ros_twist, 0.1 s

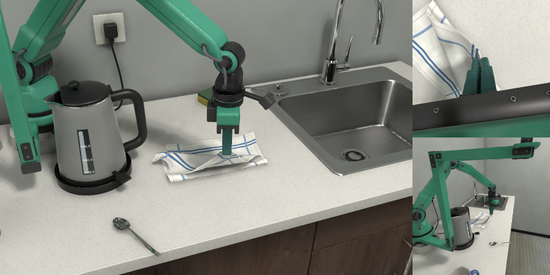R 392 -334 88, 0 0 -100, -37 -93 0, 3. Camera 62 -1109 653, 29 79 -54, 94 -34 0

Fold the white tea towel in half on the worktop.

twist: {linear: {x: 0.124, y: 0.156, z: 0.060}, angular: {x: 0.00, y: 0.00, z: -0.35}}
gripper: {position: 0.000}
